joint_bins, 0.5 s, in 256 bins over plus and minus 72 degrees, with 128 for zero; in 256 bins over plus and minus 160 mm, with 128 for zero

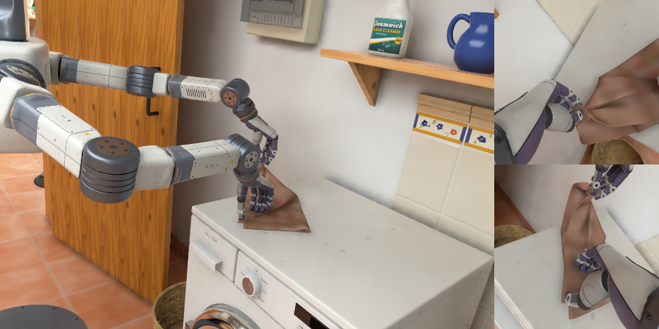R joints 66 58 -70 85 88 -53 -17, 624 -304 870, 0 0 -100, 78 63 0, 52, tips 15 14 124, 21 80 126, 4 81 125, -12 82 122, -27 83 109. L joints 86 -12 -78 34 58 -62 32, 732 -125 951, 0 0 -100, -96 29 0, 0, tips 19 -48 121, 22 -62 125, 3 -48 124, -12 -51 122, -28 -53 109. Torso joints 650. Base. Camera 203 -1236 1361, 37 87 -33, 93 -36 11

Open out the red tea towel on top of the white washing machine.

127 128 128 127 128 129 127 121 128 132 128 128 123 128 128 124 128 128 124 128 128 123 128 128 128 128 127 128 128 128 0 128 128 128 128 128 128 128 128 128 128 128 128 128 128 128 128 128 128 128
